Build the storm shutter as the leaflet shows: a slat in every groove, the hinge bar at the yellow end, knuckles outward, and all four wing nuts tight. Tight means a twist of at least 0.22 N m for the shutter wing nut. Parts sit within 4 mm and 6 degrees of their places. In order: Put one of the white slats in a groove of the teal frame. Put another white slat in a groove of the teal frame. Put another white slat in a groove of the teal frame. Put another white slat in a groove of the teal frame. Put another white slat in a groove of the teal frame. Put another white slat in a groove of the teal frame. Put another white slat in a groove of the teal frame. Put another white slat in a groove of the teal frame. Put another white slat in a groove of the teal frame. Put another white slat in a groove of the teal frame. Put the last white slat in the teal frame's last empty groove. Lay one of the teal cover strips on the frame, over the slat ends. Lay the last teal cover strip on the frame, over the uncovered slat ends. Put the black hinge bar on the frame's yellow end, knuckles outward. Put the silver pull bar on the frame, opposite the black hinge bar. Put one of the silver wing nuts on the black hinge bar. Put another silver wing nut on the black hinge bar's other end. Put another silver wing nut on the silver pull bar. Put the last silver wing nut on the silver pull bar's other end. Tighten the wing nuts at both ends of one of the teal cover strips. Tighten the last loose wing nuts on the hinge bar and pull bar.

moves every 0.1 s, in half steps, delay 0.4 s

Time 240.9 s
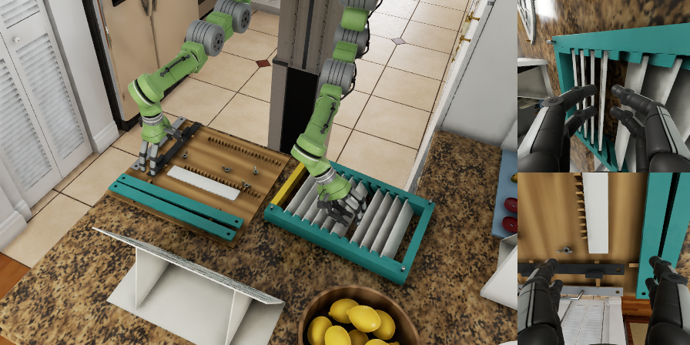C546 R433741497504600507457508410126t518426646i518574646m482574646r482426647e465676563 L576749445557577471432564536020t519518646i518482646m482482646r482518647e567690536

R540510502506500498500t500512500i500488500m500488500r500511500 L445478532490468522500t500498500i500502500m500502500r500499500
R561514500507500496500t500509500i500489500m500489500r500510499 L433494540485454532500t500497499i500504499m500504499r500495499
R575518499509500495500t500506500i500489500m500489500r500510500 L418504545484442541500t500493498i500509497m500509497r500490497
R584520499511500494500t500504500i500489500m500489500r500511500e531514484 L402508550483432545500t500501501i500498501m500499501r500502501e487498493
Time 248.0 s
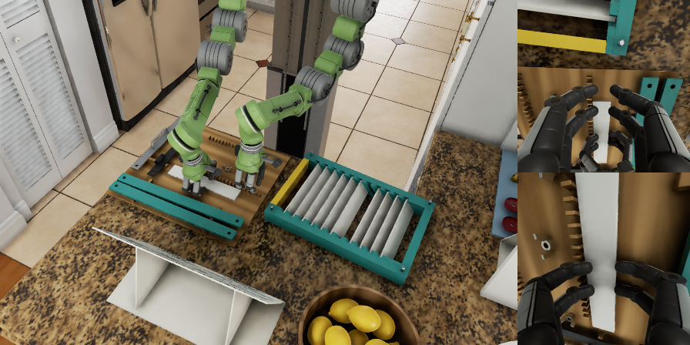C546 R465761487511596525458527413027t518479630i518522631m482522631r482479631e474683546 L502742469500600501458501409016t519516647i518484646m482484647r482515647e549694530

R502492506i500496499
R502492506i500496498
R502490506m500496498
R502488508
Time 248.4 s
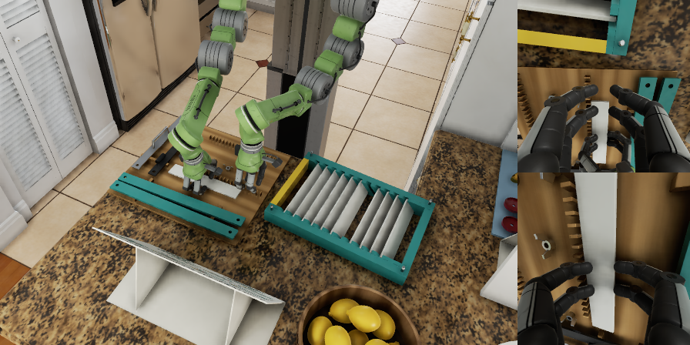C546 R465761488511596525458527413026t518479630i518521631m482521631r482479631e474683547 L502742469500600501458501409016t519516647i518484646m482484647r482515647e549694530

R502488508i500498499
R502488508m500498499
R502488506i500500501m500499500
R502486506
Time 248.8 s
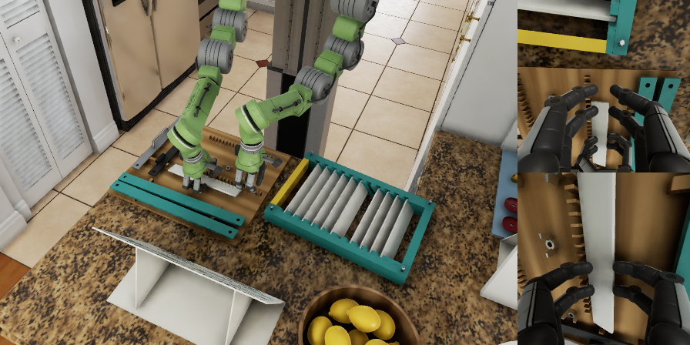C546 R465759488511596525458527413024t518479630i518519630m482519630r482479631e474682547 L502742469500600501458501409016t519516647i518484646m482484647r482515647e549694530

R502486508i500502501m500501501
R502488508m500502501
R506490511m500502501
R509492514i500501500
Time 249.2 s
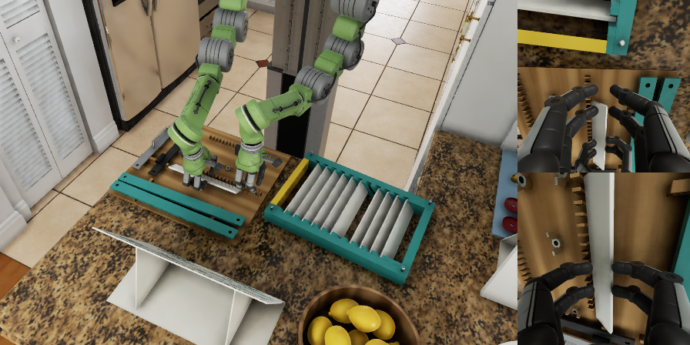C546 R465756489511596525458527413024t518479630i518519630m482518629r482479631e474681548 L502742469500600501458501409016t519516647i518484646m482484647r482515647e549694530

R509496516m500501500
R507498517m500501500
R507498517
R507500515
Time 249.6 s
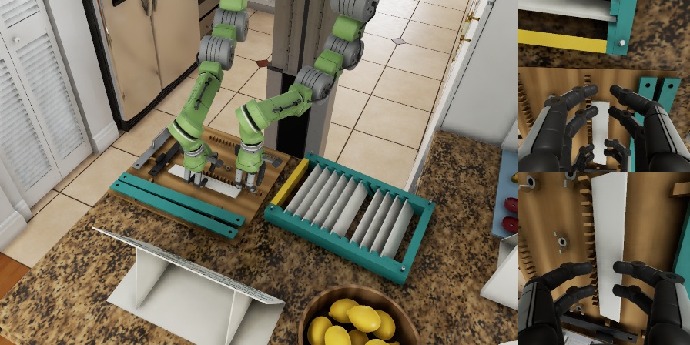C546 R466754490511596525458527413025t518479630i518520630m482520630r482479631e475681550 L502742469500600501458501409016t519516647i518484646m482484647r482515647e549694530

R506498513
R506498513
R506498511
R505498509
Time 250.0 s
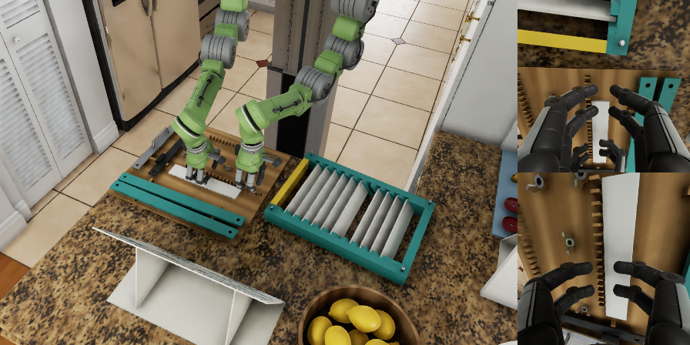C546 R467754493511596525458527413026t518479630i518521631m482521630r482479631e476682552 L502742469500600501458501409016t519516647i518484646m482484647r482515647e549694530

R504496507
hold
hold
hold
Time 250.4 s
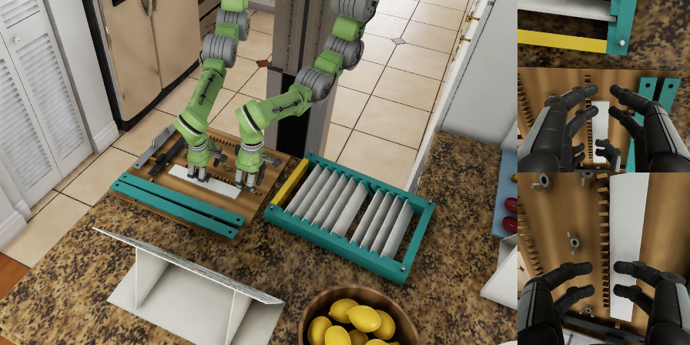C546 R468754495511596525458527413026t518479630i518521631m482521630r482479631e477682555 L502742469500600501458501409016t519516647i518484646m482484647r482515647e549694530

hold
R499498498 Le500490500
R498500492498500501500
R493502483
R487504479
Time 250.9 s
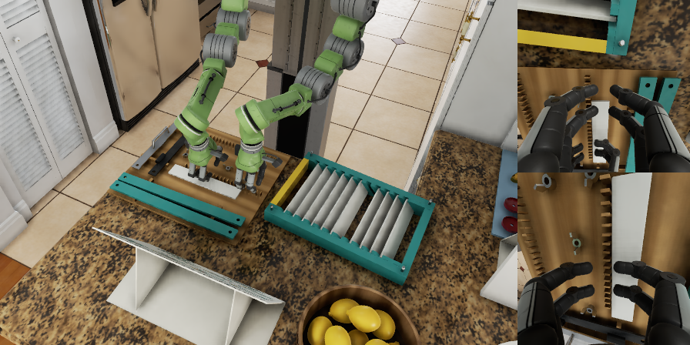C546 R469754495511596525458527413026t518479630i518521631m482521630r482479631e477682555 L502742469500600501458501409016t519516647i518484646m482484647r482515647e549694530

R488506474
R488510474
R489514478
R491516486
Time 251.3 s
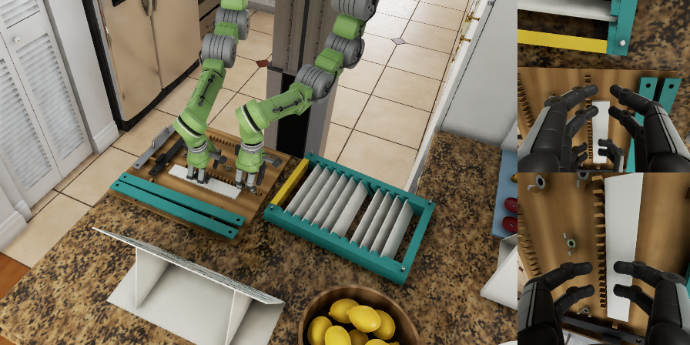C546 R467755492511596525458527413026t518479630i518521631m482521630r482479631e476681553 L503742470500600501458501409016t519516647i518484646m482484647r482515647e549693530

R496516493
R499514496
R500512500
R499508503
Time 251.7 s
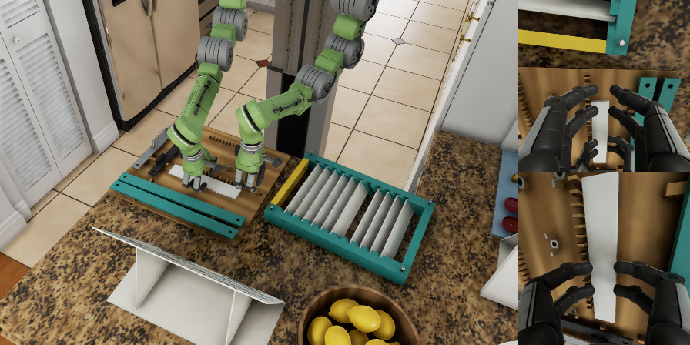C546 R465758487511596525458527413026t518479630i518521630m482521630r482479631e474680546 L502742469500600501458501409016t519516647i518484646m482484647r482515647e549693530

R500508506
R502506508
R502502508
R503500510
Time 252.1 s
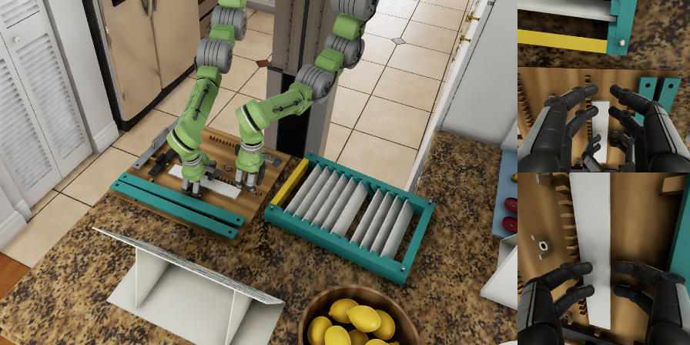C546 R464761486511596525458527413026t518479630i518521630m482521630r482479631e473680544 L503742470500600501458501409016t519516647i518484646m482484647r482515647e549693530

R505500509
R505500509i500501501
R505500509
R504498507
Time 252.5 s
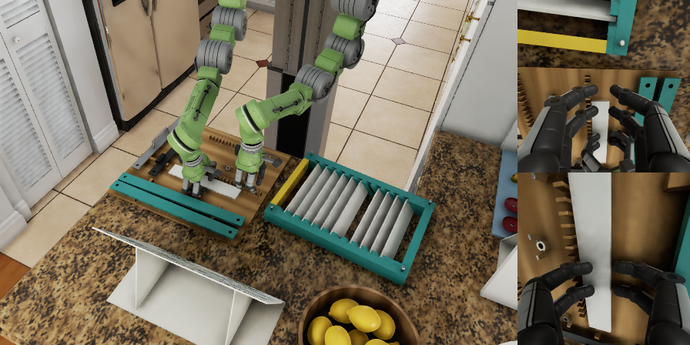C546 R464762486511596524458526413026t518479630i518520630m482521630r482479631e474681545 L502742469500600501458501409016t519516647i518484646m482484647r482515647e549693530

hold
R504496505m500500501
R504494507
R502492508
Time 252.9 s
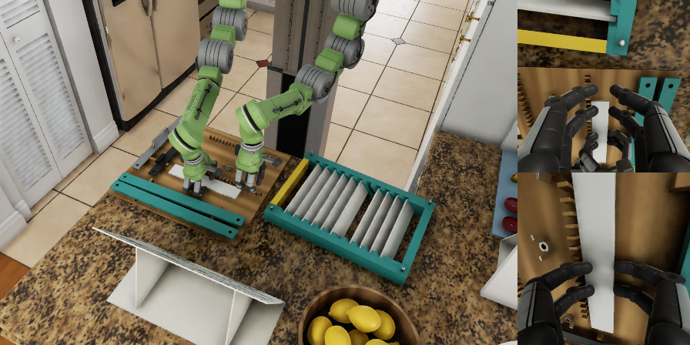C546 R465762487511596524458526413026t518479630i518521630m482521630r482479631e474682546 L502742469500600501458501409016t519516647i518484646m482484647r482515647e549693530

R502490506
R502490508m500498499
R502488508i500498499
R503488510m500497498
R503488510m500496498
